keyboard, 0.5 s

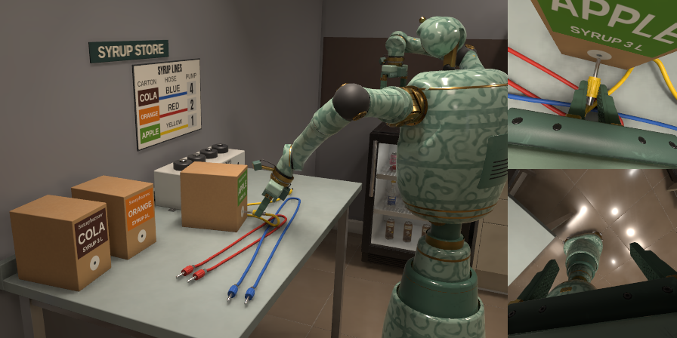R 578 258 2036, 0 100 0, 81 0 59, 110. L 23 549 1433, -48 87 11, 22 -1 98, 16. Base. Camera 1460, 0 28 96, 100 -1 0

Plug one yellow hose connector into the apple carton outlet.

L> a12 w3 x16
